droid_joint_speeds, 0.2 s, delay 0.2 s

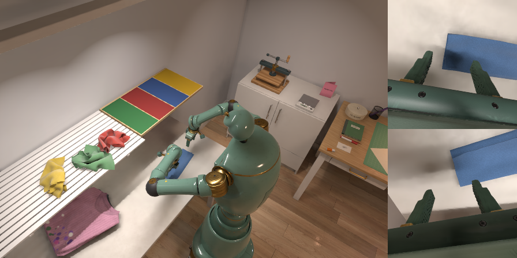R joints 81 37 -87 106 102 -102 -84, 472 -147 891, 9 0 -100, -9 100 -1, 66. L joints 78 34 -92 110 93 -100 115, 444 121 862, 14 1 -99, 9 -100 0, 66. Torso joints 321. Base. Camera -199 963 2302, 36 -61 -70, -82 -57 8

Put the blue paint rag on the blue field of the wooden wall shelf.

[-0.33, -0.10, 0.07, -0.34, -0.17, 0.31, -0.45, 0.55, -0.23, 0.06, 0.08, -0.15, -0.15, 0.31, -0.30, 0.54, 0.000, 0.000, 0.000, 0.00]
